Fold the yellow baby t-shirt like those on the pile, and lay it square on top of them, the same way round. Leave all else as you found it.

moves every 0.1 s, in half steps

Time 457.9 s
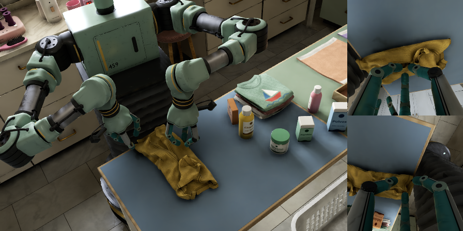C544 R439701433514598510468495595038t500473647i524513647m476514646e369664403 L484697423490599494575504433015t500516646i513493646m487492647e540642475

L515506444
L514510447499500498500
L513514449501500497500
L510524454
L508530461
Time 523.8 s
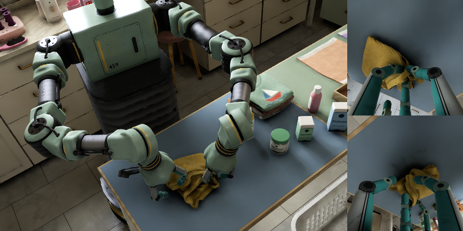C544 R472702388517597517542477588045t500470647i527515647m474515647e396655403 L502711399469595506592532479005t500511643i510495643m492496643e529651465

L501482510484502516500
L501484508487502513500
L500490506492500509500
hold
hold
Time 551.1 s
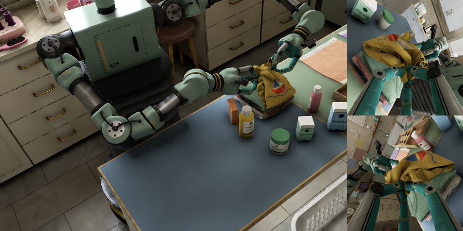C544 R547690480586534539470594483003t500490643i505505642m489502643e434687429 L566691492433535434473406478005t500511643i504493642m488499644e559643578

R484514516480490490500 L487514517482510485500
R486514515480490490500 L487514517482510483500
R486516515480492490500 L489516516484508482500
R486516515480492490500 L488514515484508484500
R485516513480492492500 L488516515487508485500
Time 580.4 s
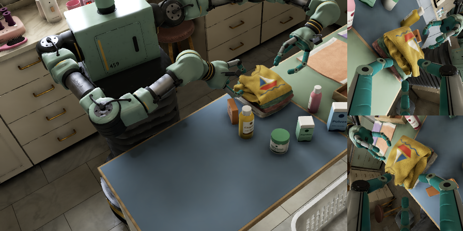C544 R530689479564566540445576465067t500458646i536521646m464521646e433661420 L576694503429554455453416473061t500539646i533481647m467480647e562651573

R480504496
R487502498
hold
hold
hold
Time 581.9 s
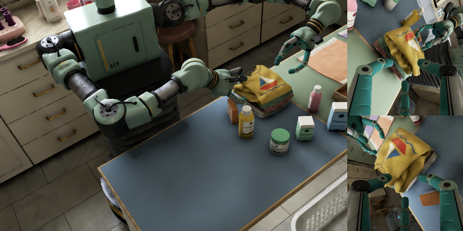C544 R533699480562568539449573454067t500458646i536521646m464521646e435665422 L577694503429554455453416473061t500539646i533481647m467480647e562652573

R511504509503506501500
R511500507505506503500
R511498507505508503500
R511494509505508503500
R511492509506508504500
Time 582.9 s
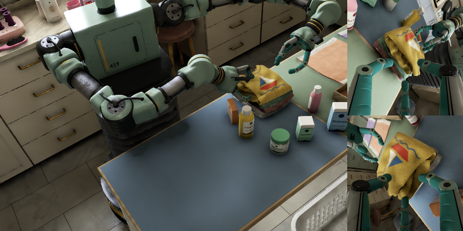C544 R539698482563568538442573465067t500458646i536521646m464521646e440665426 L577694503429554455453416473061t500539646i533481647m467480647e562652573

R503492503
R503492503500504500500
hold
hold
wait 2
R494494502e501510504 L497496503
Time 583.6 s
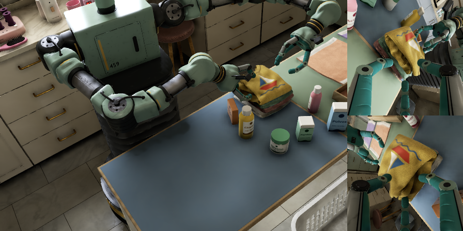C544 R540697482563568537441573466067t500458646i536521646m464521646e441664427 L577694503429554455453416473061t500539646i533481647m467480647e562652573

R494490500e501504502 L497494503
R491484499 L497490505
R491480497 L497486505t500504500i504498500m496498500
R486474496 L497482505t500513500i511493500m489494500
R484470495 L498478507t500520500i518489500m482490500
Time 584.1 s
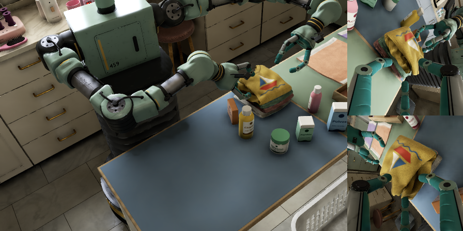C544 R539695482563568537441573466067t500458646i536521646m464521646e440664426 L577692504429554455453416473070t500544647i537479647m463478647e562651573

R480466496 L500476506t500525500i522487500m478488500
R478464499 L501476508t500527500i523487500m477487500
R483472499 L498482507t500522500i521488499m479488499
R490482501 Lt500514500m487492499
hold
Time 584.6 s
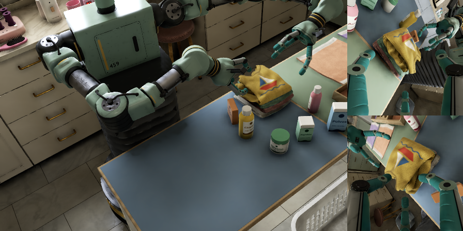C544 R536689481564568537441573466067t500458646i536521646m464521646e438660424 L578689505429554455453416473142t500581647i570460647m430460647e562650573

L496496501
hold
hold
hold
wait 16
R492492501t500492500i507504500m493504500 L495494504
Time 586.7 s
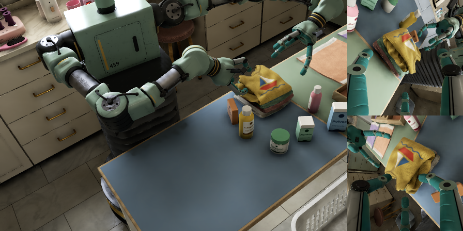C544 R536689481563568537441573466068t500458646i536521646m464521647e438660424 L578689505429554455453416473142t500582647i571459646m429459646e562650573

R485480501t500484500i514508500m486508500 L497486505
R477470501t500477500i520512500m480511500 L499478509
R473464501t500475500i523513500m478513500 L501474510
R470462499t500475500i523513500m478513500 L501472510
R468462500t500485500 L501474510
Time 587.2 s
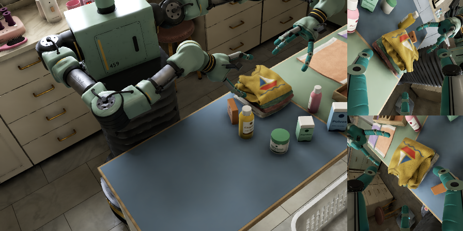C544 R531684481564568537441573466140t500422647i568539647m433539647e436657422 L579685506429554455453416473142t500582647i571459646m429459646e562650573

R466462499t500493499 L501474510
R466464499 L501474510
R463464498t500499500 L502474512
R463466498 L502474512
R461468498 L500474513
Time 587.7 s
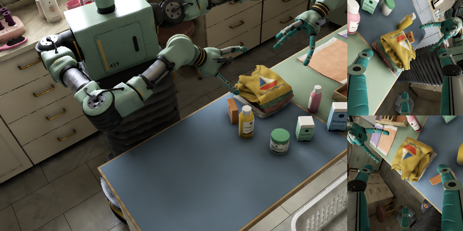C544 R525677480564568537441573466142t500418647i571541647m429541647e432652418 L580680508429554455453416473142t500582647i571459646m429459646e562649573

R463468498 L500474513
R463470496 L502474512e502508493
R461470496 L502474512e503508491
R460474494 L502476512e503510491
R460474494 L500476513e503506491
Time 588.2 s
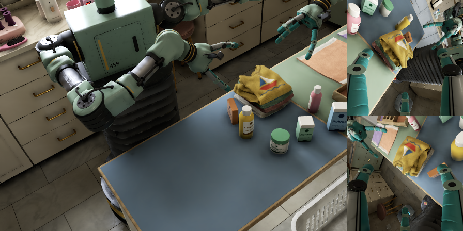C544 R518672479564568536441573466142t500418647i571541647m429541647e428649415 L582676510429554455453416473142t500582647i571459646m429459646e562650573

R460476494 L501476515e503506491
R460476492 L501474515e503506491
R458476493 L501474515e503506491
R457478491 L503474514e503506491
R457478491 L501476515e503504491
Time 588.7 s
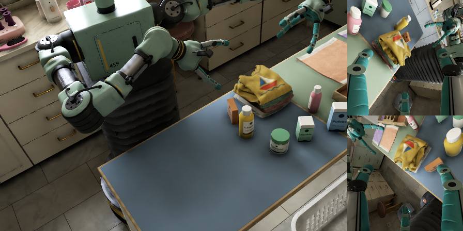C544 R510668477564568537441573466142t500418647i571541647m429541647e422646412 L583671513429554455453416473142t500582647i571459646m429459646e563650572

R459480491 L501478515
R459482491 L500480513
R461484492e473500490 L500480513e500494500
R463486491e474502492 L500482513e497496505
R468490494 L497484511
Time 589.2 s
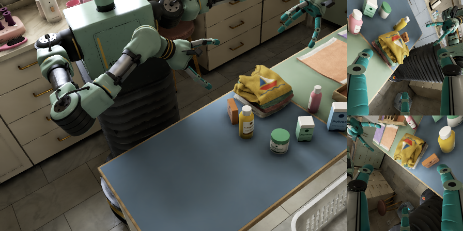C544 R503665475564568537441573466142t500418647i571541647m429541647e416645409 L585667515430554454453416473142t500582647i571459646m429459646e563648571

R473490494 L497486509
R480490496 L496488506
R484496497
hold
hold
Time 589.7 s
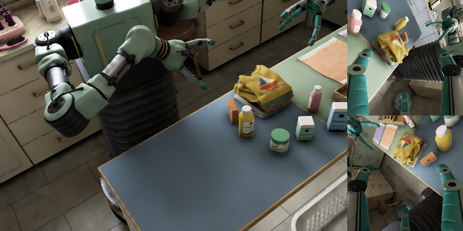C544 R500664474563568537441573466142t500418647i571541647m429541647e412644408 L585666516429554454453416473142t500582647i571459646m429459646e563645572

hold
hold
hold
hold
hold
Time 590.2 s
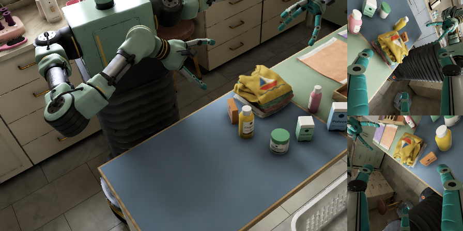C544 R500664474563568537441573466142t500418647i571541647m429541647e412644408 L585666516429554454453416473142t500582647i571459646m429459646e563645572

hold
hold
hold
hold
hold
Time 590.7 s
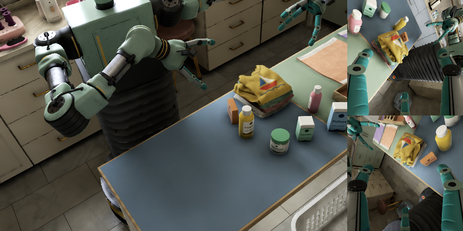C544 R500664474563568537441573466142t500418647i571541647m429541647e412644408 L585666516429554454453416473142t500582647i571459646m429459646e563645572

done
